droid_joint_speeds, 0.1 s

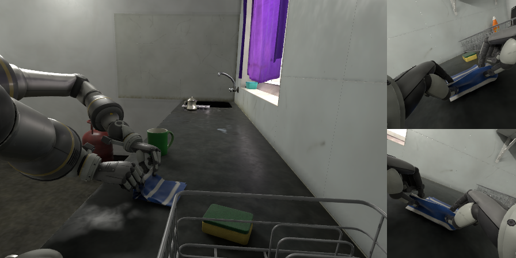R joints 123 -3 -119 108 -164 89 -36, 628 162 848, 47 34 -81, 88 -15 45, 0, tips 14 34 103, 14 47 104, 5 38 52, -9 36 47, -18 35 43. L joints -68 99 70 119 -25 -9 127, 643 245 847, 32 -49 -81, -88 16 -44, 0, tips 14 -32 103, 14 -46 104, 6 -38 52, -8 -36 47, -18 -35 42. Torso joints 130. Camera 799 -380 1141, -6 97 -24, 100 7 2

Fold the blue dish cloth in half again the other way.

[0.03, -0.16, -0.18, -0.02, -0.02, 0.08, 0.24, 0.99, 0.000, 0.000, 0.000, 0.000, 0.000, 0.000, 0.000, 0.000, 0.000, 0.000, 0.000, 0.000, 0.000, 0.000, 0.000, -0.04, -0.05, -0.15, 0.01, -1.32, -0.10, 1.22, 1.00, 0.000, 0.000, 0.000, 0.000, 0.000, 0.000, 0.000, 0.000, 0.000, 0.000, 0.000, 0.000, 0.000, 0.000, 0.000, 0.003]
